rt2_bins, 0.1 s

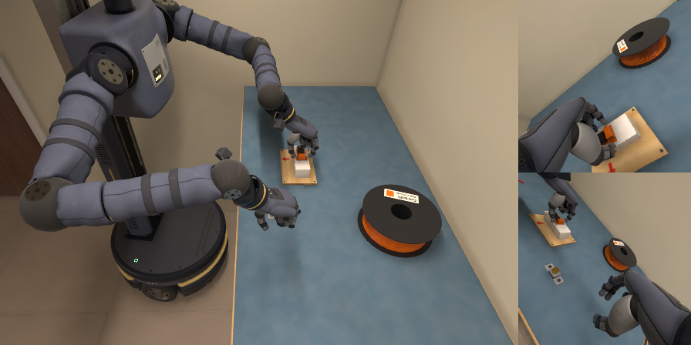R 514 -399 123, 0 0 -100, 87 50 0, 32, tips 15 23 124, 24 71 126, 7 70 126, -10 40 66, -21 39 59. L 571 -78 66, 0 -2 -100, -99 -15 0, 22, tips 15 -21 124, 15 -73 125, 7 -44 74, -10 -40 66, -21 -39 59. Base. Camera 532 -864 729, -9 72 -69, 99 13 1

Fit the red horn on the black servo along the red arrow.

0 128 128 128 128 128 128 169 128 128 128 128 128 128 128 128 128 128 128 128 128 128 128 128 128 133 128 128 128 214 128 125 128 128 131 128 128 128 127 128 128 128 128 128 128 128 128 128
